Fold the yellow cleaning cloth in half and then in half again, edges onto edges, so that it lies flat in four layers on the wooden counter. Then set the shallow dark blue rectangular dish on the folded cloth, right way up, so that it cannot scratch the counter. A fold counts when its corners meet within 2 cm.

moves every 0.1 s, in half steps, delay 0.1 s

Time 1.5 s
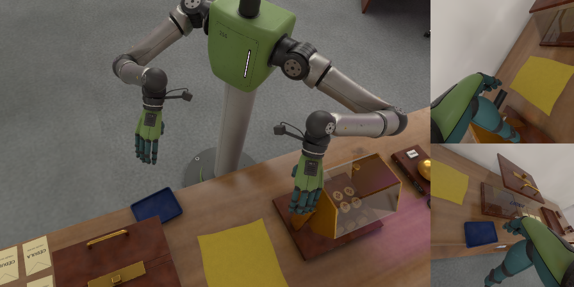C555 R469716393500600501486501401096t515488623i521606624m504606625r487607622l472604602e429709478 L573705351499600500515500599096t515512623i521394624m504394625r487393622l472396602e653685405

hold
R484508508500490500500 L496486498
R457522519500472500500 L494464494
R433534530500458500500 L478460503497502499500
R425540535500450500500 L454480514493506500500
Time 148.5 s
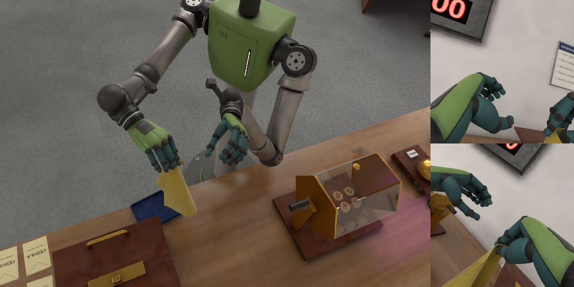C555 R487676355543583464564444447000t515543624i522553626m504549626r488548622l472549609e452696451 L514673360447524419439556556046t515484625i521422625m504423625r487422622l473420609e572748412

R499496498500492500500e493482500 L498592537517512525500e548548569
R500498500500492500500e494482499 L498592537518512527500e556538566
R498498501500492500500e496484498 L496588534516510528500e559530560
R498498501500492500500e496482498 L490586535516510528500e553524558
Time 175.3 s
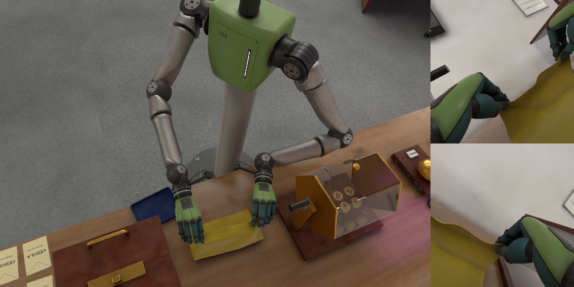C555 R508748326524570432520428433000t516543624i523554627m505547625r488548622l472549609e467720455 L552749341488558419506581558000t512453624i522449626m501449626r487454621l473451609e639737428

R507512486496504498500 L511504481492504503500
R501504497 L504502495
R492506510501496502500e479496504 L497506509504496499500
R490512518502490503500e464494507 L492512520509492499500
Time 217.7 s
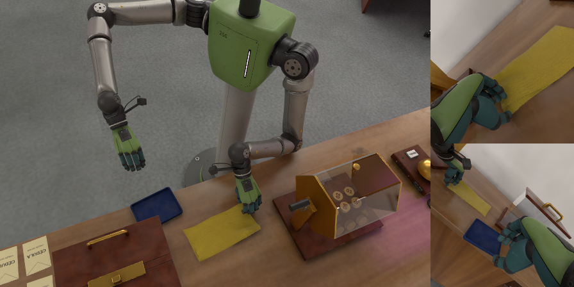C555 R451737390513597479551476417029t515525624i521569625m504569625r487568622l472571609e412669496 L544767366502600495460505592026t515473624i521433625m504432625r487432622l472430609e597759434

L496506491503500501500
L497510492
L501510497
L500506500
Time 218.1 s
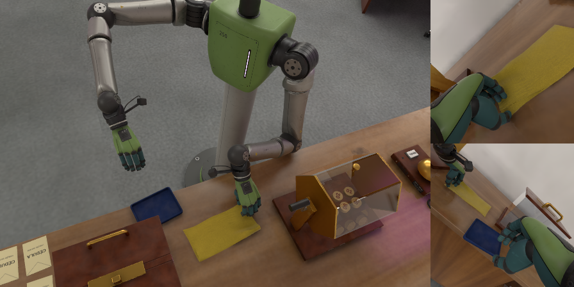C555 R451737390513597479551476417029t515525624i521569625m504569625r487568622l472571609e412669496 L544769364502600497460504592026t515474624i521433625m504432625r487432622l472430609e596759434

hold
hold
Lt501500500
hold
hold
L501504502m501501500
L501506502
L500506500
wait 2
Li500508500m499510500r500510500l500511500
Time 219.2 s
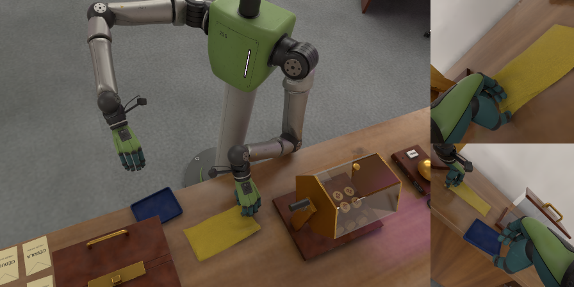C555 R451737390513597479551476417029t515525624i521569625m504569625r487568622l472571609e412669496 L544769364502600497460504592025t515474624i521433625m505433625r487432622l472430609e596759434

hold
Li500508500
Li500504500
hold
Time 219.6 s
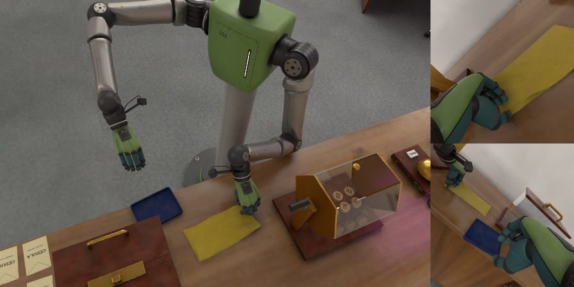C555 R451737390513597479551476417029t515525624i521569625m504569625r487568622l472571609e412669496 L544769364502600496460504592018t515474624i521441626m504442625r487442622l472441609e596759434

hold
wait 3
L499506503497502499500
L499506503496502498500
L499506503
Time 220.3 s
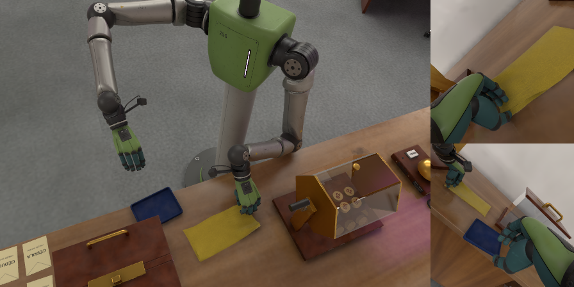C555 R451737390513597479551476417029t515525624i521569625m504569625r487568622l472571609e412669496 L544769364502600494461506592016t515474624i521442626m504443625r488442622l472441609e597759434

L501506502499500498500
hold
L500506500
hold
hold
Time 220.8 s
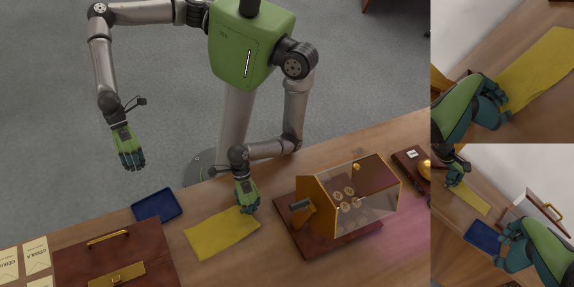C555 R451737390513597479551476417029t515525624i521569625m504569625r487568622l472571609e412669496 L544769364503600494461507592016t515474624i521442626m504443625r488442622l472441609e597759434

Li500508497m501507496r501508497l502507498
hold
hold
hold
hold
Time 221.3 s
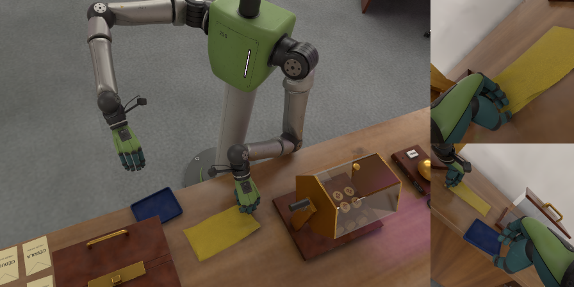C555 R451737390513597479551476417029t515525624i521569625m504569625r487568622l472571609e412669496 L544769364503600494461507592008t515473624i521450623m505450621r488450619l474448607e597759434

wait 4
L500498500
L500490500
L500480500
L501476502
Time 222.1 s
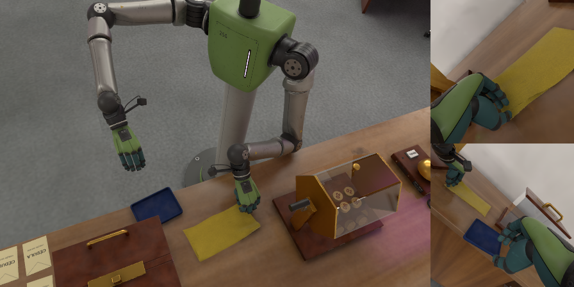C555 R451737390513597479551476417029t515525624i521569625m504569625r487568622l472571609e412669496 L544767364503600494461507592009t515474624i521450623m505450621r488450619l474448607e596759434

L500484500
hold
hold
hold
L497488495500506500500t500499500i500483503m499484504r499485503l499488502
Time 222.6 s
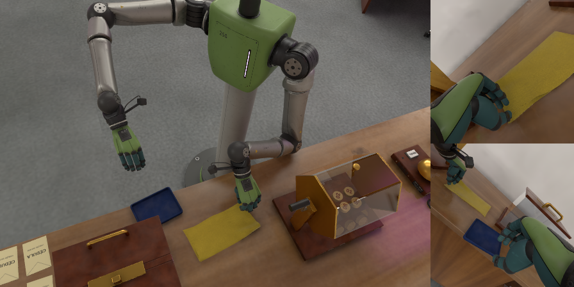C555 R451737390513597479551476417029t515525624i521569625m504569625r487568622l472571609e412669496 L544765364503600494461507592009t515474624i521450623m505450621r488450619l474448607e595759433

L494478487500512500500t500505500i500478503m499480504r499480503l498480502
L490480478500520500500t500510500i500477501m500479502r499478502l497478501
L487486473500528500500t500515500i500481500m500481500r500481500l499479500e518488473
L486488471501532502500m500487500r500487500l500486500e523486473
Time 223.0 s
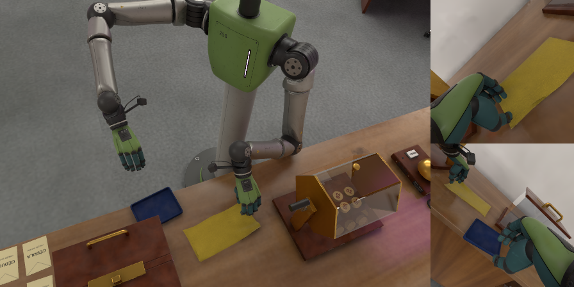C555 R451737390513597479551476417029t515525624i521569625m504569625r487568622l472571609e412669496 L542761361502600493472507596038t515480624i521426625m504428625r487428622l472426609e597757428

L486490468501532502500r500492500
L485490469498532501500
L486490471498532501500
L488490472500530500500
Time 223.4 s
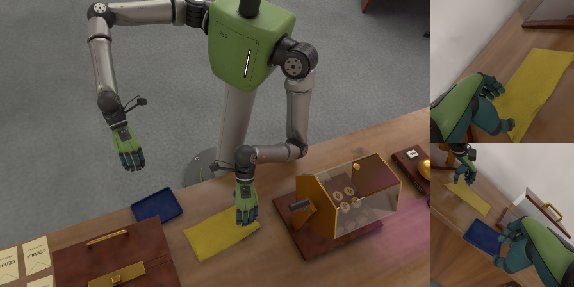C555 R451737390513597479551476417029t515525624i521569625m504569625r487568622l472571609e412669496 L539759354500600493497507600057t515489624i521417625m504418625r487417622l472415609e601754423

L489492476500524500500
L493494486500514500500
hold
hold
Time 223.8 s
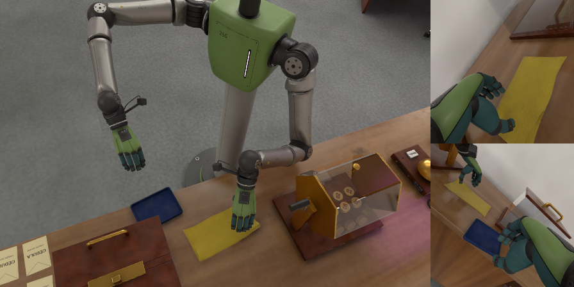C555 R451737390513597479551476417029t515525624i521569625m504569625r487568622l472571609e412669496 L537757350500600493511507599057t515489624i521417625m504418625r487417622l472415609e602752420

hold
L508508519501486502500t500493500i500506500m500505500r500506500l500505500
L517516537501472502500t500488500i500511500m500511500r500511500l500510500
L519518543500468500500t500494500i500503500m500501500r500506500l500505500
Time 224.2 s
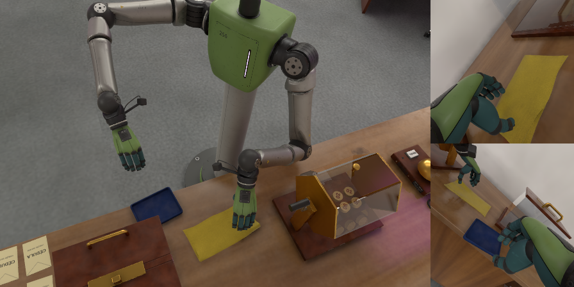C555 R451737390513597479551476417029t515525624i521569625m504569625r487568622l472571609e412669496 L539759354499600494501506600045t515483624i521423625m504423625r487423622l472420610e602754423

L518516541500468500500t501481497i500509499m500504499r500505500l500505500
L519518543503470501500t500499500i500504500m500504500r500503500l500502500
L518518541503470501500t500500501m500504500r500503500l500504500
L514518532502474499500t500502500m500499500
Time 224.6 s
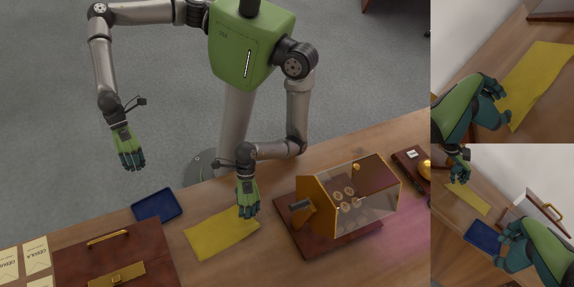C555 R451737390513597479551476417029t515525624i521569625m504569625r487568622l472571609e412669496 L543763363500600494477505597033t515476624i521429625m504428625r487428622l472425610e600758431

L510520522502482499500t501483496i500509498m500503499
L507522514500488500500t500501500i500501500m500502500
L503520508500492500500i500498500e506502508
L501512502i500495501
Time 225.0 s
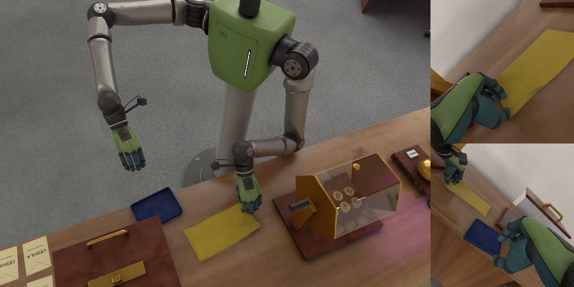C555 R451737390513597479551476417029t515525624i521569625m504569625r487568622l472571609e412669496 L544767367501600495467505594028t515473624i521431625m504429625r487428622l472427610e599759435

hold
L500500500
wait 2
L499502496499500498500
L500504493
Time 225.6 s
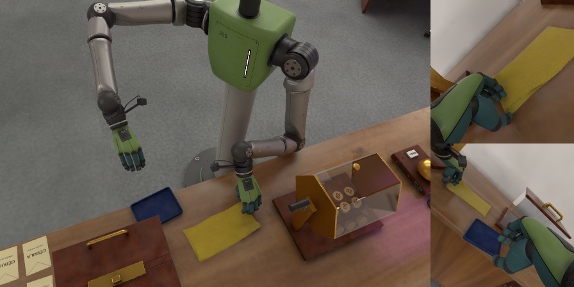C555 R451737390513597479551476417029t515525624i521569625m504569625r487568622l472571609e412669496 L544768366501600495467505594033t515477624i521429625m504429625r487428622l472427610e600759435

L501508494499500498500
L502512499
hold
hold
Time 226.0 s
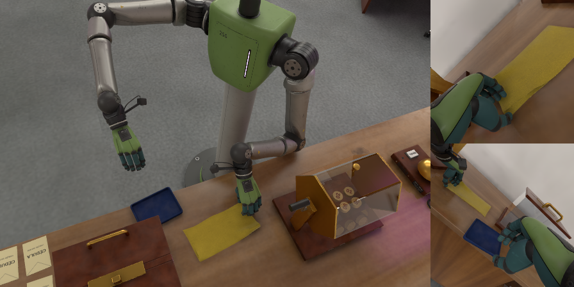C555 R451737390513597479551476417029t515525624i521569625m504569625r487568622l472571609e412669496 L545769366502600494467506594033t515477624i521429625m504429625r487428622l472427610e600759435

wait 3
Li500507500m500508500r500508500l500507500
hold
Li500506500
hold
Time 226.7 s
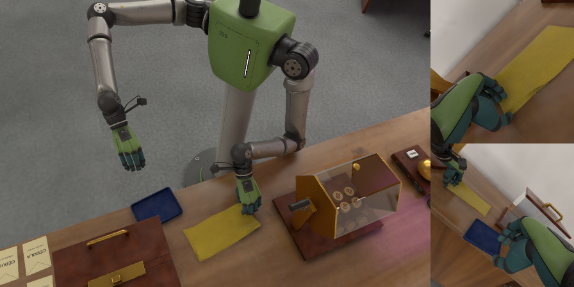C555 R451737390513597479551476417029t515525624i521569625m504569625r487568622l472571609e412669496 L545769366502600494467506594027t515477624i521435625m504436625r487435622l472433610e600759435

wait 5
Li500503500m500502501r500502500l500503500
hold
Lm500502500
hold
hold
